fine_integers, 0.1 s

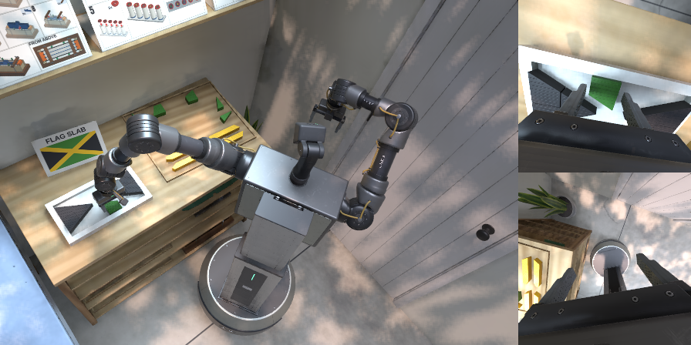R 456 -25 274, 0 0 -100, 0 -100 0, 110. L -186 639 61, 0 0 -100, -88 48 0, 64. Base. Camera -751 63 1574, 54 5 -84, 35 -92 17
45604,-2523,27413,31407,2,-8,11000,-18571,63907,6098,-15965,27046,39,6379,0,0,0

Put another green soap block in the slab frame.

45596,-2555,27415,31415,1,-2,11000,-18598,63843,7521,-15964,27039,21,6379,-2,0,2
